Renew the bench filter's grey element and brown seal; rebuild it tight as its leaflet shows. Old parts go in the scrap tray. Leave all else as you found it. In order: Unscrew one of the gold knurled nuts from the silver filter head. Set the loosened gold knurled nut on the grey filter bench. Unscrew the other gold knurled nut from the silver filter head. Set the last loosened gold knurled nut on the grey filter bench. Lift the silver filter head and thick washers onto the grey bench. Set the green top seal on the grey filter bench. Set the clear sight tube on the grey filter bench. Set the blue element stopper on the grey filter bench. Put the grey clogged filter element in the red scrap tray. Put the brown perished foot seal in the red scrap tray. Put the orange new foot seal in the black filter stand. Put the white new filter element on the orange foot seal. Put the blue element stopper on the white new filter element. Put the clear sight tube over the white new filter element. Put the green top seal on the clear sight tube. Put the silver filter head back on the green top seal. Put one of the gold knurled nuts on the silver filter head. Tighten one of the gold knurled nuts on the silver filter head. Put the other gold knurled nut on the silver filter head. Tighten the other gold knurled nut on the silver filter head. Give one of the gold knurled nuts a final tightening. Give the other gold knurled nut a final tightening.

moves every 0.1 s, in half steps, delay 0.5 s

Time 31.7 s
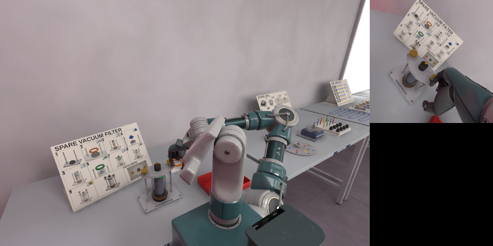C521 R492618430499600500422499563025t515517624i516571625m506544574r490540566l479539559e594568427

R515500444i502494500
R534500465i501488500
R539500499i500489500e538514493
R528500532i499494500
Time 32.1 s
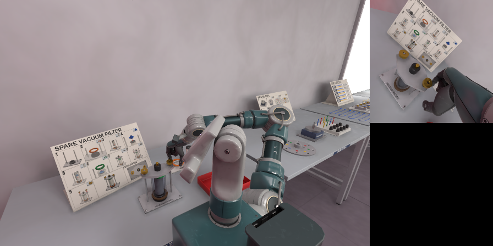C521 R487618437500600500423500563028t515517624i514578625m506544574r490540566l479539559e589567429

R504500545i499498500
R482502545i499502500
R467502522i499505500
R460500493i500506500
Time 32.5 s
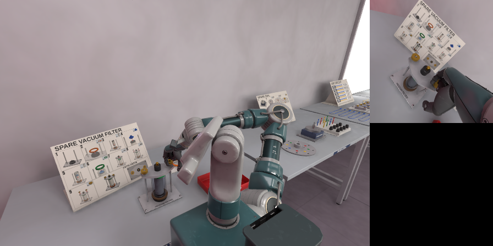C521 R488618427500600500422500563029t515517624i516578625m506544574r490540566l479539559e590566427

R472498462i500504500
R492498442e488478487
R515498444i502493500
R535500463i501488500
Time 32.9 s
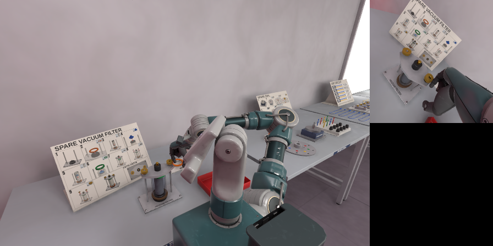C521 R492618435500600500423500563024t515517624i515570625m506544574r490540566l479539559e593569428

R539500499i500487500
R528500532i499494500
R504500545i500499500
R482502545i499503500
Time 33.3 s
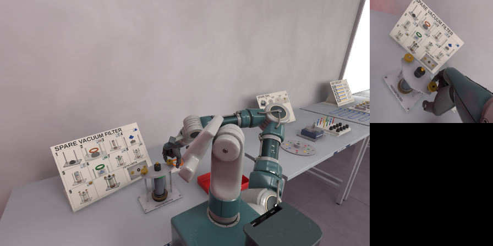C521 R485618431500600500422500563033t515517624i514587625m506544574r490540566l479539559e587565428

R467502522i499506500
R460500493i499506500e466480504
R465496481i500504500
R472494489
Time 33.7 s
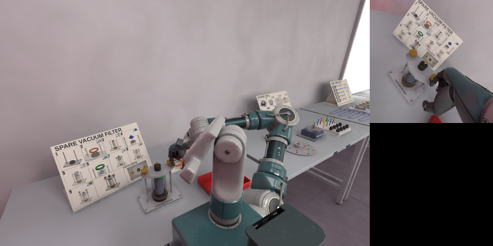C521 R492618430499600500422500563025t515517624i516571625m506544574r490540566l479539559e594568427

R480494502
R487496506i501498500
R490496503
hold
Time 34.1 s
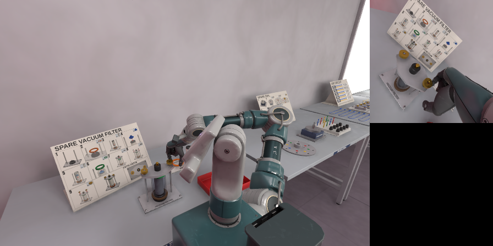C521 R487618437500600500423500563028t515517624i514578625m506544574r490540566l479539559e589567429

R497498497
hold
hold
hold
